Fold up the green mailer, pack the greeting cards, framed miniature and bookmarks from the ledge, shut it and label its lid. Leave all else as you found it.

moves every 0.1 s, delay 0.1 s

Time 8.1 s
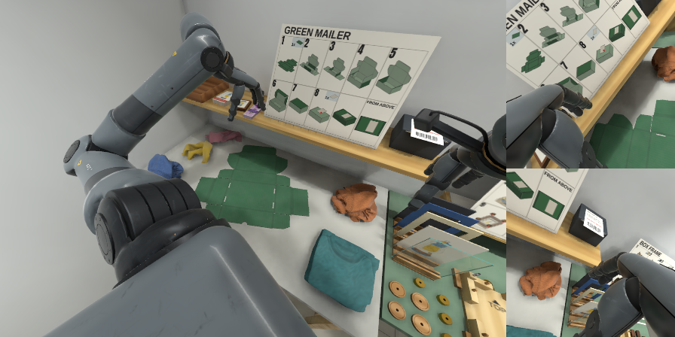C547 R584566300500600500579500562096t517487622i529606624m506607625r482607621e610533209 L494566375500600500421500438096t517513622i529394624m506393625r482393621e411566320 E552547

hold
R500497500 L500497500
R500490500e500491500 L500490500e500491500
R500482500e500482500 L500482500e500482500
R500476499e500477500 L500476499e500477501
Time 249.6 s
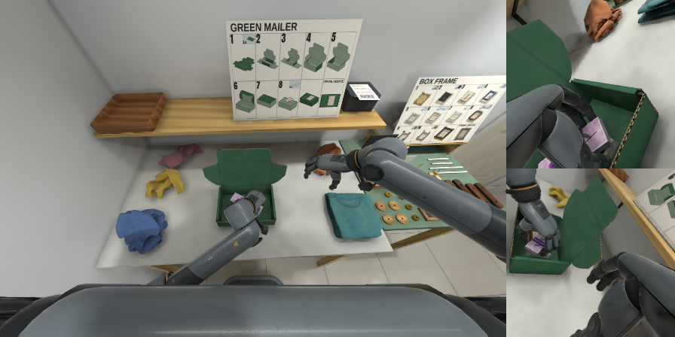C553 R559626334500600500420500560075t517501624i528592625m506592625r483592621e624571244 L503665324495600506453503412048t516486623i526421625m506421624r484420621e427621239 E500553

L500462500
L498458499m500499500r500499500
L489456495500502500500
L477457492500505501500t501502500i500498500m500497500r500498500
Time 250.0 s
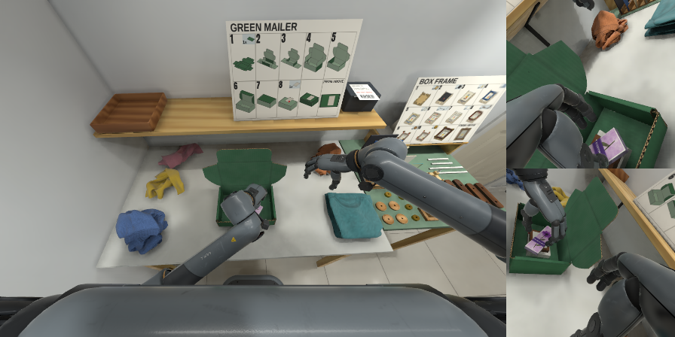C553 R559626334500600500420500560075t517501624i528592625m506592625r483592621e624571244 L502648323496600507453504412048t516486623i526421625m506421624r485421621e426621241 E500553

L472468493501510501500m500498500r500498500
R498500499m500501500r500501500 L474482496501516501500
R492501498501493500500 L477491499501519502500t500503500i500497500m500498500r500497500
R486502496503486499500t500499500i500501500m500501500r500502500 L479495501501519502500t500502500i500498500r500498500
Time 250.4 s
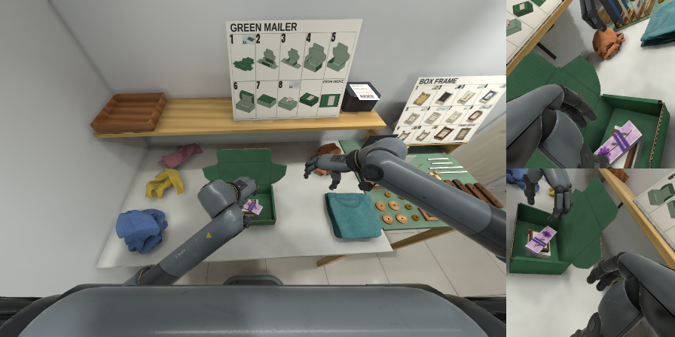C553 R559626334500600500419500559075t517501624i528592625m506593625r483592621e624571245 L491637321496599509438505422052t517487623i527419625m506419624r484419621e413616241 E500553

R483502495504482499500m500501500r500501500 L481497501502519501500t500504500i500496500m500496500r500497500
R482502494504482500500t500498500i500502500m500501500r500501500 L481497501502519501500t500502500i500499500m500498500r500499500
R482502494503482500500m500501500 L480497501501519501500t500504500i500496500m500496500r500496500
R482502494503482499500m500502500r500501500 L481496501501519501500t500502500i500499500m500499500r500498500
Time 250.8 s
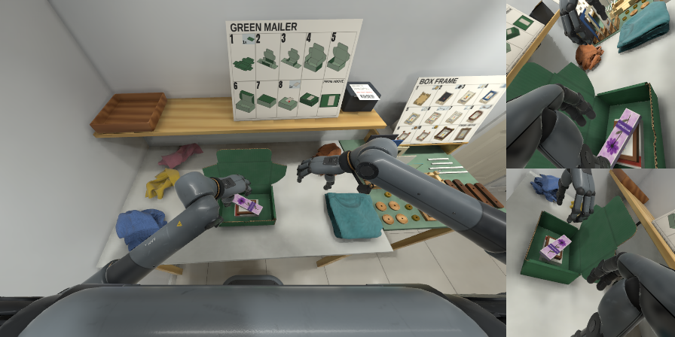C553 R551627332500600506407498536078t517499624i528594625m506594625r483594621e623574249 L483635321497599513418505443058t517491623i527416625m506416624r484416621e400608243 E500553

R482502495504482499500i500501500r500501500 L481496501501518501500t500504500i500496500m500496500r500495500
R482502495504481500500t500499500i500501500r500502500 L480496501501518501500t500502500i500499500m500499500r500499500
R483502494504482500500i500501500 L480497501502519501500t500505500i500495500m500495500r500496500
R482502494503482500500t500499500i500502500m500501500 L479497501502519501500t500502500i500498500m500499500r500499500
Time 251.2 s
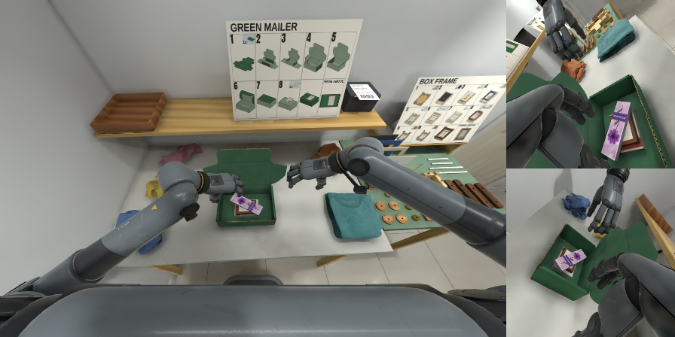C553 R543628330499599512400498509080t516498623i528595625m506595625r483595621e621577254 L474633322499599516405504468065t517494623i527413625m506413624r484412621e389598246 E500553

R483502494503482500500i500501500r500501500 L480497501501519501500t500505500i500495500m500495500r500495500
R483502495504482500500t500499500i500501500m500502500r500501500 L480497501501519502500t500502500i500499500m500498500r500498500
R483503496504482499500i500501500r500501500 L480497501501519502500t500505500i500496500m500495500r500495500
R484503499503482499500m500501500 L480496501501519501500t500502500i500498500m500498500r500498500
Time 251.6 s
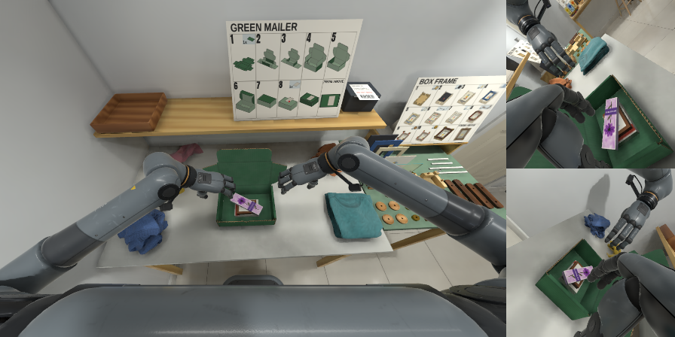C553 R536629328495598517402499482083t516497623i528596625m506597625r483596621e617580260 L466632322502598519400502497073t517498623i528409625m506408624r483409621e383589249 E500553

R490506516503485500500 L479497503501518501500t500504500i500495500m500496500r500495500
R496509533502490500500 L478498507501518501500t500502500i500498500m500498500r500498500
R499507527501495500500 L478502522501515501500t500503500i500497500m500497500r500497500
L479507537501510501500m500498500
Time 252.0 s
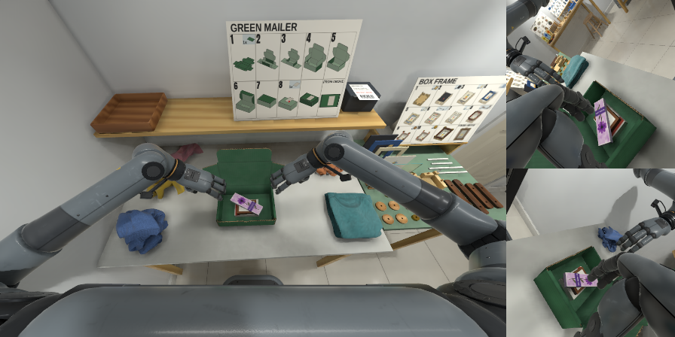C553 R532632336492598519407500463084t516497623i528597625m506597625r483597621e611584271 L457631325506598520403501524081t517502623i528405625m506405625r483404621e381585254 E500553

R501500501 L488506529500506501500
R502499499500500500500 L497501510
hold
R500499499
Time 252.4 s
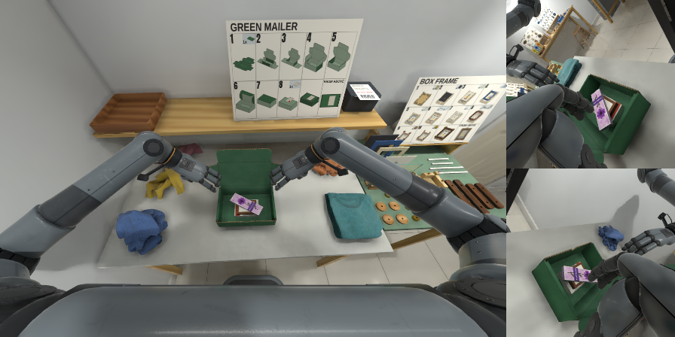C553 R532632337492598519407500462084t516497623i528597625m506597625r483597621e611584270 L452633334507598520405500531084t516504623i528403625m506403625r483403621e383585259 E500553

hold
L499501501
hold
R499501500
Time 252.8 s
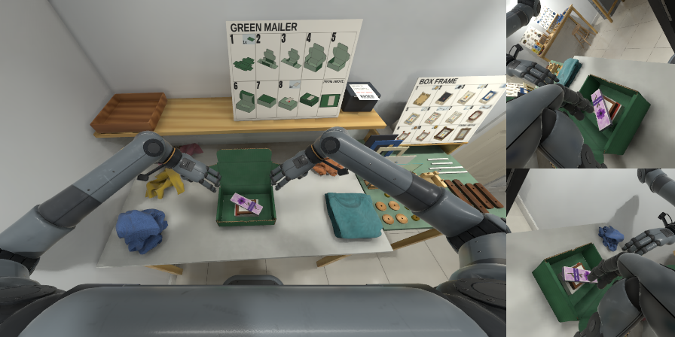C553 R532632337492598519407500462084t516497623i528597625m506597625r483597621e611584270 L452633334506598520405500531084t516504623i528403625m506403625r483403621e383585259 E500553

R499500500
hold
hold
hold
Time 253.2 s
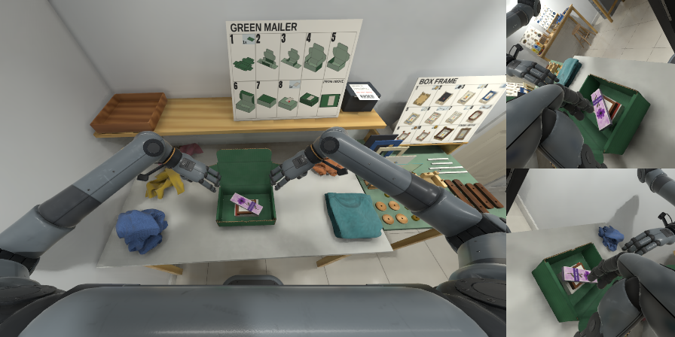C553 R532632337492598519407500462084t516497623i528597625m506597625r483597621e611584271 L452633334506598520405500531084t516504623i528403625m506403625r483403621e383585259 E500553

R501502511500492500500 L499501508500505500500
R501504522500484500500 L498502516500511500500
R500505529500481500500 L498503520500513500500
R495505527500482500500t501502500i500498500m500498500r500498500 L498504521500513500500
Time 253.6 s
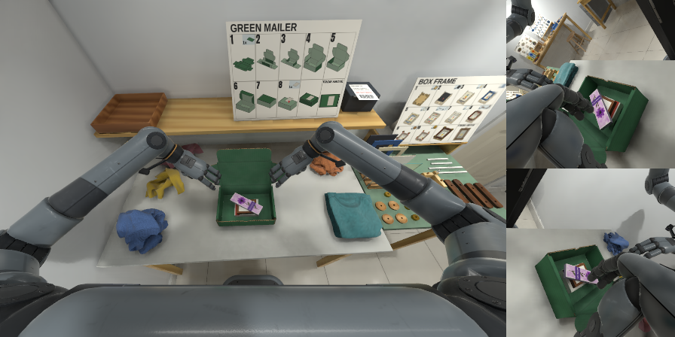C553 R532634345489598517416500446084t516497623i528597625m506597625r483597621e605585280 L451633339509598519410500543084t517504623i528403625m506403625r483403621e386586266 E500553

R476501515500488500500t501505501i500497501m500499500 L498503519500513500500
R460499501500496499500t500502500i500498500m500498500r500498500 L502501515500513500500t500498500i500501500m500502500r500502500
R469498494501505499500t500504500i500498500r500498500 L522501508500508500500t500496501m500501500
R487497494501512500500t500512501i500494501m500496500r500495500 L540500502500502500500t500489501i500504500m500503500r500504500
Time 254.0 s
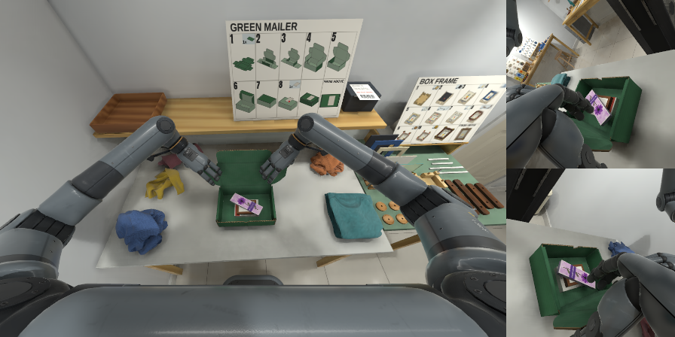C553 R520634348488598516421501439078t517500624i528594625m506595625r483594621e597586287 L455635346513598517418501557082t517502623i528404625m506404625r483404621e393587276 E500553

R498499494500515501500t501524500i499488501m500493500 L535499498500494501500t500497500m500503500
R500499494500514501500t501525499i499487501m500493500 L517497496501488501500t500493500r500504500
R498498495500514500500t502523498i499488500m500494500r500495500 L504498494501486500500t501484500i500507501m500505500r500503500
R494498495500515500500t501511499i500495500m500498500 L499498494500486499500t501480500i499509501m500505500
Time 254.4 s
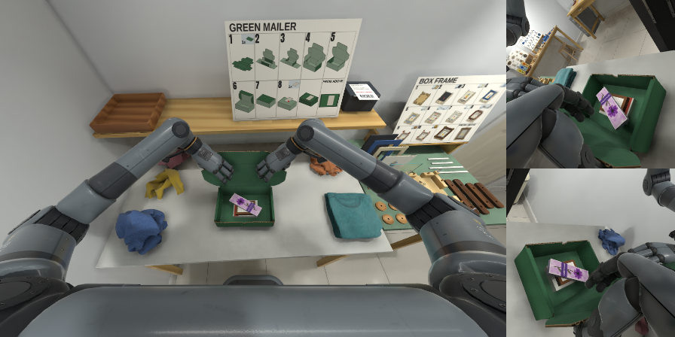C553 R519634345491598518410500457045t517522624i527580626m506588625r483594621e599588282 L463634345509598519411499546069t516494624i528409625m506408625r483408621e393589275 E500553

R493498496501515500500t501502500i500501500 L500499494500486499500t502473498i499513501m500507500
R493498495501514500500t501496500i500501499m500495500r501491500 L503499494500486499500t502482499i500508500m500504500
R494498495500514501500t501487500i501506499m500498500r500495500 L507498495500485500500t502485497i499510498m500510499r500505500
R493498495500515501500t502493499i500500499m500494500r501492500 L509498496501485500500t502492497m500509499r501508500
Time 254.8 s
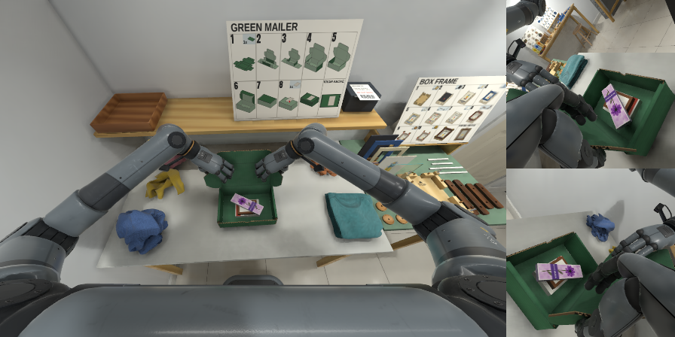C553 R517633344496598520403500476051t515515624i527580625m506584625r484585621e602589278 L465633343506598520404500527041t516476624i526422626m506416624r483407621e391590270 E500553

R490499496500517500500t502497499r501493500 L509498496501486500500t501498499i500502499m500505500
R486500497500518500500t502507500i500497500m500499500r500496500 L508499496500485500500t501505500i500498500m500502500r501509500
R485499500500514500500t503521498i499491499m500498499r500496500 L510499497500483500500t501510501i501495500m500499501r501508500
R486499502501509500500t504534493i499485497m500494498 L514499498500483500500t502504500i500499500m500503500r501511500
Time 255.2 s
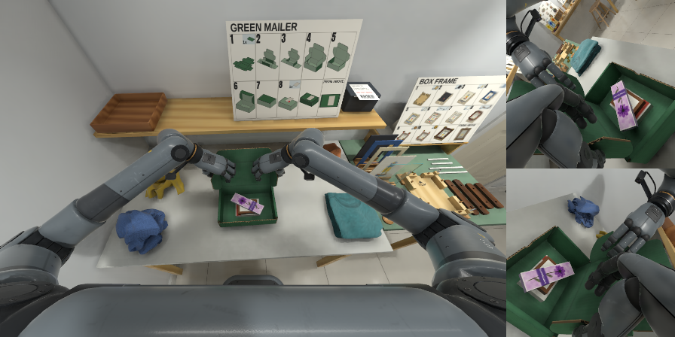C553 R512633343500598520400501500048t516515624i526578625m506581624r485579621e601592276 L469633341501598520400500505045t515484623i526423625m506421624r484417621e391592266 E500553

R491499501501505500500t504537489i499483496m500492498 L515499501500486500500t502499500m500500501r500502500
R497500500t502521494i499492499m500496500 L514499503501490499500t502488499i500506500m500502500r500503500
Rt499477505i501510503m500500502r500499500 L509499502t502478497i499510499m500503499r501506500
R501501500t498470508i501513503 Lt503474495i499512498m500506498
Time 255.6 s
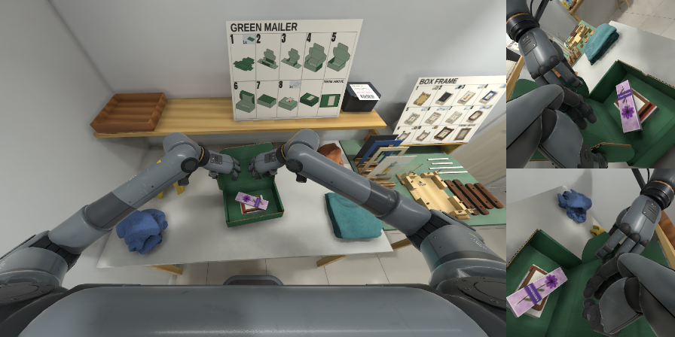C553 R510632343501598521400500504014t518540619i525566623m506575624r485577621e600594277 L474633342498598521400500490036t516478623i526428624m506423624r485423621e393595265 E500553

Rt498477505m500501501 Lt502486497i500506499m500503499
Lt501495499i500503500m500504500r501506500
Lt500502502i500500501r501507500
Lt500504502i500499501m500502501
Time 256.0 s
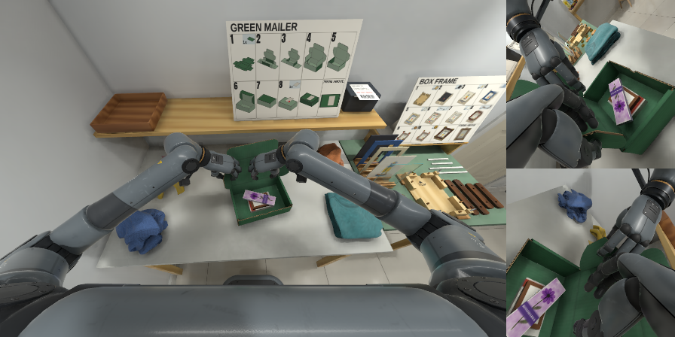C553 R510632343501598521400500504042t517517624i526576625m506576625r485577621e600594277 L474633342498598521400501490019t517467621i525435624m506429623r485430621e393595265 E500553

Lr500505500
R501500499 L499500500m500501500r500504500
Lt500501500m500501500r500504500
Lt500502501
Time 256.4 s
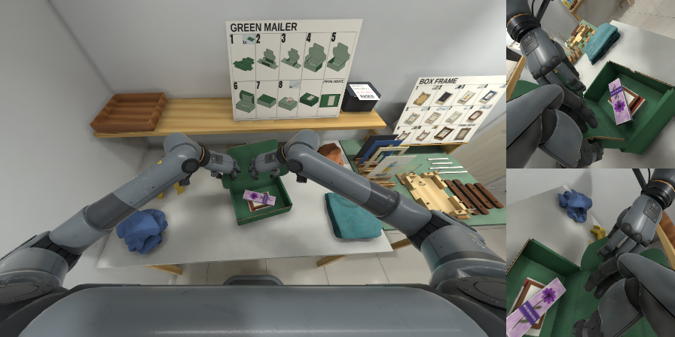C553 R510633343501598521400501504042t517517624i526576625m506576625r485577621e600594276 L474633342498598521400500490023t517470623i525434624m506430624r486434622e393595265 E500553

hold
hold
hold
Lt501500500
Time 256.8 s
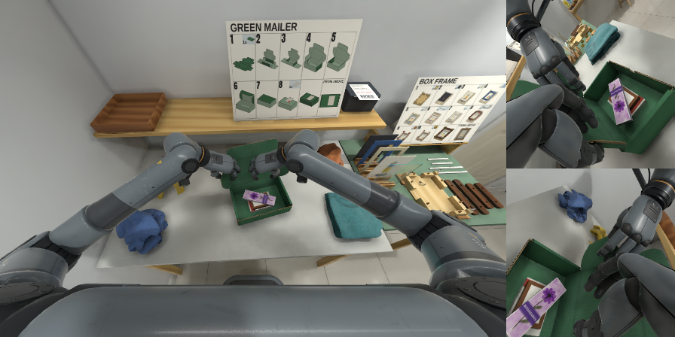C553 R510632343501598521400501504042t517517624i526576625m506576625r485577621e600594276 L473633342498598521400500490025t516473624i525433624m506430624r486435622e393595265 E500553

R510503497500499500500
R527509490499497500500
R538516489498493500500
R537520494497489500500
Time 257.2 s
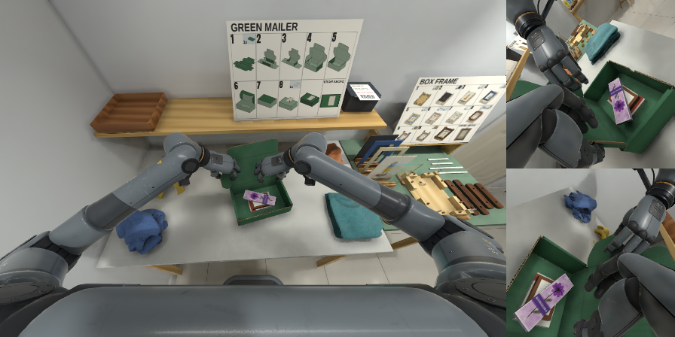C553 R520636340500598520400501499042t517517624i526576625m506576625r485577621e606591271 L474633342498598521400500490026t517474624i525433624m506430624r486436621e393595265 E500553

R533523500497485500500
R530524503496484500500
R524528503496486499500t500502500i500499500m500499500r500498500
R517537502498490499500
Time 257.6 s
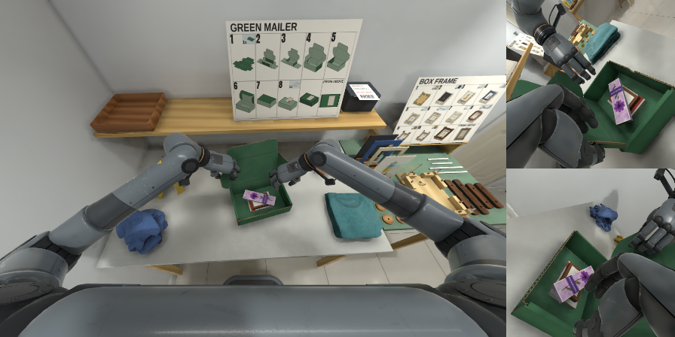C553 R532647340497599515403500477042t517517624i526576625m506576625r485576621e608589271 L474633342498598521400500490026t517474624i525433624m506430624r486436621e393595265 E500553

R510540501499494500500r500496500
R504536500t501508499i500496499m500498499
R500526499t500502500i500498500m500497500
R499512499500500499500t500506499i500496500m500498500
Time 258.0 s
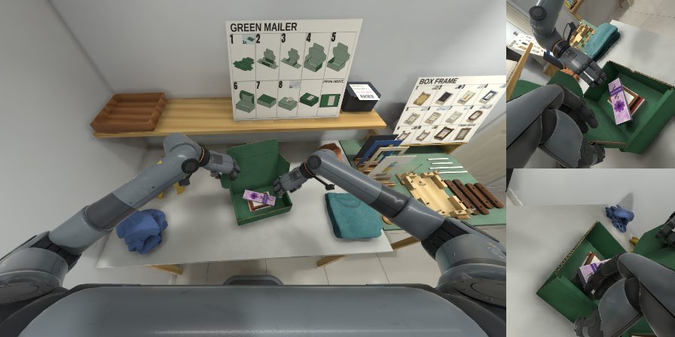C553 R535662340496599513404500472034t517523623i526573624m506574624r485573621e604593271 L473633342498598521400500490026t517474624i525433624m506430624r486436621e393595265 E500553

Rt501513497i499492499m500495499
Rt500499500i500499500m500499500
Rt500500501i500497500m500496500r500495500
Rt499498502i500498501m500496501
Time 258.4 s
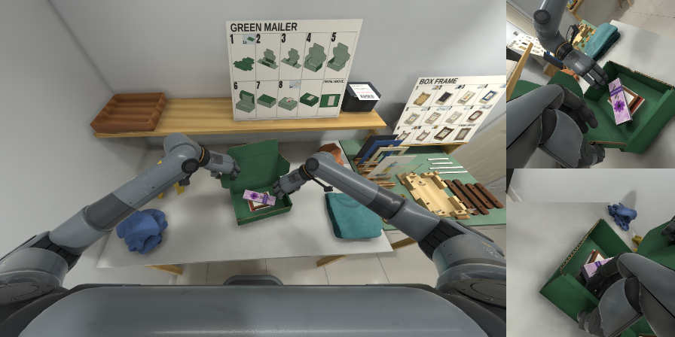C553 R535663340496599513404500472027t517526623i526569624m506571624r485571621e604593271 L473633342498598521400500490026t517474624i525433624m506430624r486436621e393595265 E500553

Rr500495500
Rt500504500i500496500m500495500r500495500
Rt500505500i499494500m500495500r500495500
Rt500505500m500495500r500495500
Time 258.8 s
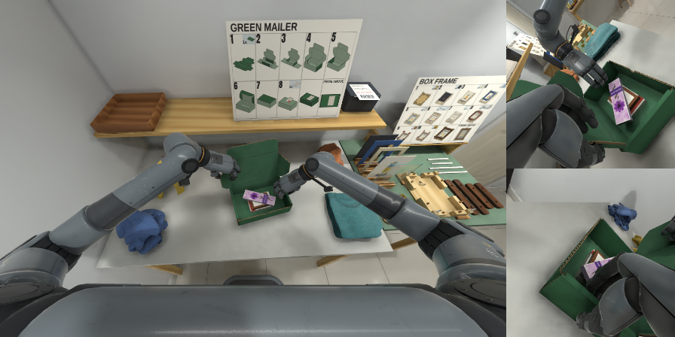C553 R535663340497599513404500472018t517530624i525564625m506564625r486565621e604593271 L473633342498598521400500490026t517474624i525433624m506430624r486436621e393595265 E500553

Rt500504500i499495500m500495500r500495500
Rt500505500i499494500m500495500r500495500
Rt500505500i499494500m500494500r500495500
Rt500505500i500499500m500494500r500495500
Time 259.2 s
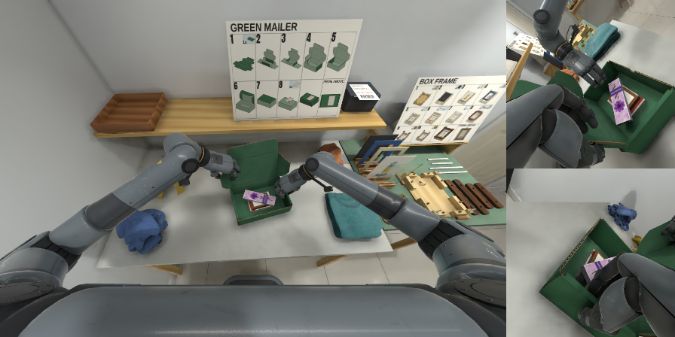C553 R534663340496599513404500472007t517534624i524558626m506559625r486559621e604593271 L473633342498598521400500490026t517474624i525433624m506430624r486436621e393595265 E500553

Rt501507498i500495498m500498499r501493500
Rt503521491i499487494m500495496r500497499
Rt505533483i498480491m500491494r500494498
Rt505535482i498480491m500490495r501493497
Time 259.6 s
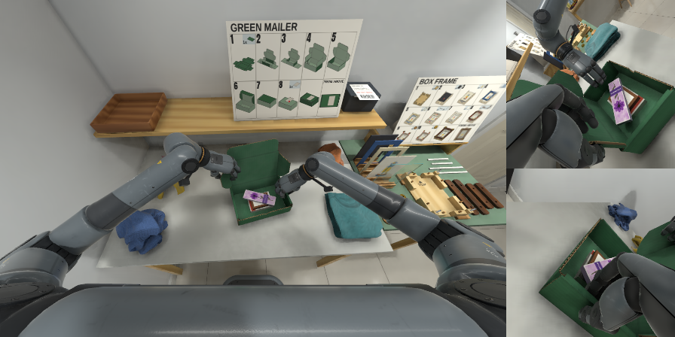C553 R535663340497599513404500472004t517536623i524556624m506557624r487557621e604593271 L473633342498598521400500490026t517474624i525433624m506430624r486436621e393595265 E500553

R501500500t505535482i498479490r500494497 L501500500
R501501500
R500502500 L500500499
hold
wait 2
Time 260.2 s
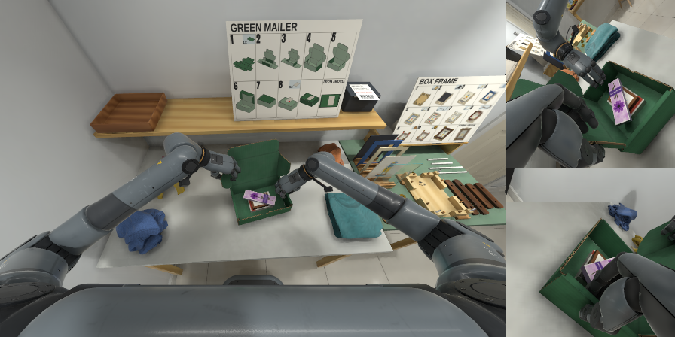C553 R535663340496599513404500472003t516537623i524556624m506557624r487557621e604593271 L474633342498598521400500490026t517474624i525433624m506430624r486436621e393595265 E500553

R494502496500503500500t503518493i499489496m500495498r500497499 L500500501
R488502491500505500500t499500500i500499500m500499500r500499500 L500500502500499500500
R485502487500506500500t500501500i500501500m500501500r500501500
R486502486500506500500t500502500m500501500r500501500 L501500501t500503500i500496501r499493500
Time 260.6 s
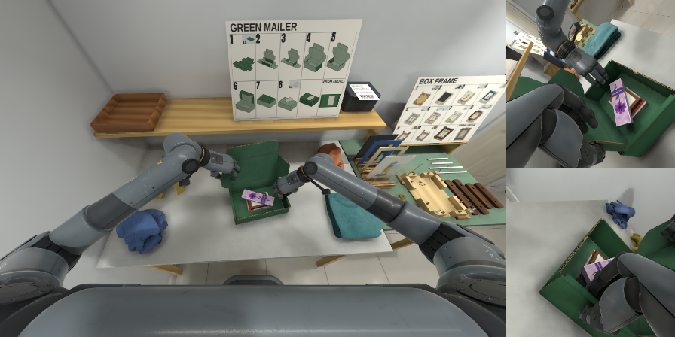C553 R531663338497599514403501477007t516533624i524556625m506557624r487556621e604594269 L473633342498598521401500489027t517475624i525433624m506430624r486436621e393595265 E500553

R486502486500506500500m500501500r500501500 L501500501t500509500i501490501m500494501r499487500
R485501487500506501500t501504499i500499500m500499500 L501500501500499500500t500510499r499490500
R485500487499506501500t501505499r500499500 L501500501t500507499m500495500r499494500
R485500487499506500500t501506498
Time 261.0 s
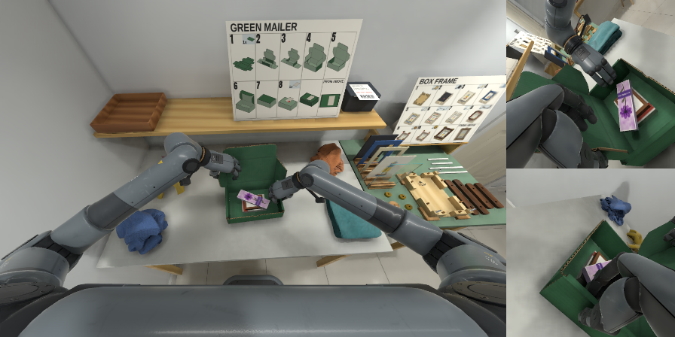C553 R526663332498599514401500486008t516533624i524557625m506557624r487557621e604596265 L474633342498598521401500488047t516487623i526424625m506424625r485425621e393595266 E500553

R485499487500506500500 L501500501t501499500
R486499488500506500500t501507498 Lt501496500
R491499492500504501500 Lt502494500
R495499497t502508498 Lt502493500
